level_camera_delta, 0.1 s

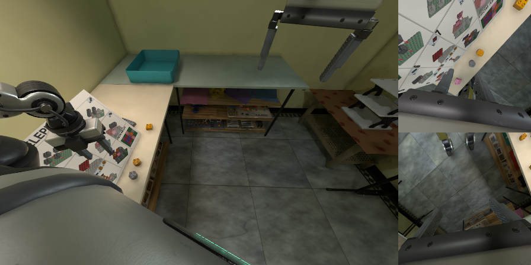R 193 125 278, 0 100 0, -91 0 42, 110. L -327 375 228, -1 100 0, 93 1 38, 50. Base. Head 25 50. Camera 1344, 0 77 64, 100 0 0

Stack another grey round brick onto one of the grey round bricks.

L519552497500512499500 B500500500
